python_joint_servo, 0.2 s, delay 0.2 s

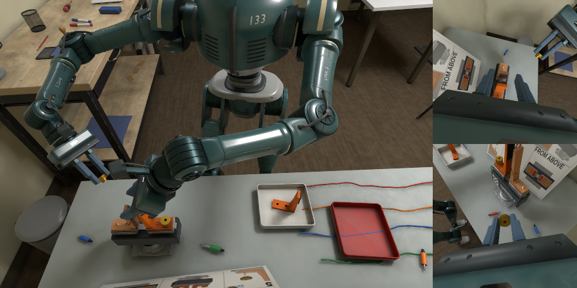R joints 65 68 -70 91 -63 58 -73, 517 -283 959, 28 65 -71, 96 -20 20, 23. L joints 76 3 -62 60 -98 65 -27, 596 -125 1025, 19 -67 -71, -96 -27 -1, 45. Torso joints 396. Base. Camera 780 153 1502, -61 -22 -76, -27 96 -7
right.servo_j([1.142, 1.190, -1.216, 1.589, -1.094, 1.018, -1.273])
right.gripper.move(0.023)
left.servo_j([1.321, 0.046, -1.079, 1.039, -1.717, 1.126, -0.466])
left.gripper.move(0.045)
torso.move(0.396)
base.move(0.000, 0.000, 0.000)

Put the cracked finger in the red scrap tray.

right.servo_j([1.142, 1.191, -1.215, 1.590, -1.093, 1.018, -1.273])
right.gripper.move(0.000)
left.servo_j([1.282, -0.041, -1.104, 0.908, -1.732, 1.051, -0.536])
left.gripper.move(0.038)
